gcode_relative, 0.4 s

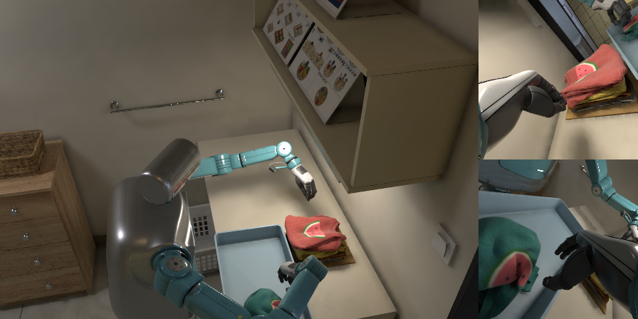R 460 -172 105, 0 0 -100, -25 97 0, 55, tips 15 12 124, 21 82 125, 4 82 125. L 659 211 147, 15 -30 -94, -44 83 -34, 0, tips 15 -45 123, 21 -51 125, 4 -48 124. Base. Camera 136 -1081 1378, 14 79 -60, 98 -20 -3

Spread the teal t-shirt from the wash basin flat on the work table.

T1 G91 G1 X0.0 Y0.0 Z-7.1 A-0.1 B0.1 C0.9 S52.9
T1 M100 (thumb) -0.1 3.3 0.0
T1 M100 (index) 0.0 -2.2 0.0
